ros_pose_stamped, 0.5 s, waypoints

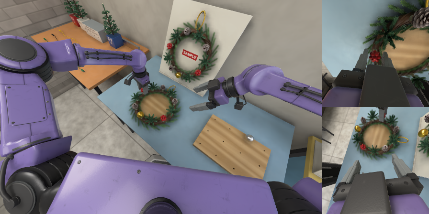R 405 -104 195, 12 66 -74, 98 -18 1, 94. L 532 175 61, -2 1 -100, -64 -77 0, 42. Base. Camera 117 9 574, 51 7 -86, 13 -99 0
right_pose: {position: {x: 0.4054, y: -0.1036, z: 0.1952}, orientation: {x: -0.716, y: -0.600, z: -0.276, w: 0.227}}
right_gripper: {position: 0.0940}
left_pose: {position: {x: 0.5323, y: 0.1749, z: 0.0609}, orientation: {x: -0.940, y: 0.342, z: 0.011, w: 0.002}}
left_gripper: {position: 0.0421}
base: {forward: 0.0000, left: 0.0000, turn_left: 0.000}

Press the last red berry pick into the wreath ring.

right_pose: {position: {x: 0.4053, y: -0.1038, z: 0.1954}, orientation: {x: -0.716, y: -0.600, z: -0.275, w: 0.228}}
left_pose: {position: {x: 0.5317, y: 0.1756, z: 0.0805}, orientation: {x: -0.940, y: 0.342, z: 0.012, w: 0.002}}
